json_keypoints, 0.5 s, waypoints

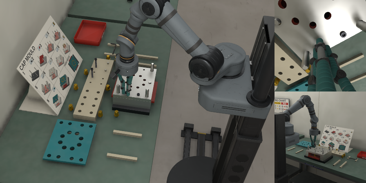R 471 -7 101, -1 -1 -100, -98 -20 1, 12. Base. Camera 275 1214 1304, 9 -71 -70, -99 -16 4
{"arm": {"points": [472.5, -5.9, 220.8, 487.3, -3.7, 100.7, 455.7, -10.2, 101.0]}, "base": [0.0, 0.0, 0.000]}

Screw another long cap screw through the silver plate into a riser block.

{"arm": {"points": [471.8, -6.1, 221.7, 481.5, -19.1, 101.8, 461.0, 4.4, 101.7]}, "base": [0.0, -0.1, 0.000]}
